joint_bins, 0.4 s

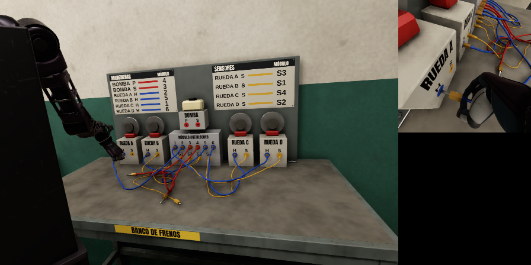R joints 24 16 27 51 -20 -73 140, 442 -477 50, 52 -19 -83, -82 -40 -42, 0, tips 14 30 89, 16 46 92, 6 37 53, -9 36 47, -18 35 43. Torso joints 936. Base. Camera -701 -34 423, 72 -66 -22, -68 -73 -7

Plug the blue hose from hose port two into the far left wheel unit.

127 129 127 127 128 132 126 0 128 128 128 128 128 128 128 128 128 128 128 128 128 128 128 128 128 128 128
